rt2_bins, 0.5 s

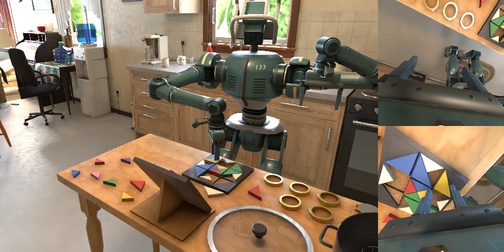R 381 -34 52, 0 0 -100, -82 -57 0, 44. L 255 318 282, 0 0 -100, 0 -100 0, 110. Base. Camera 1368 364 590, -82 -44 -36, -46 89 -1

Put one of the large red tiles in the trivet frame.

0 128 128 131 128 128 128 153 128 128 128 128 128 128 0 128 128 128
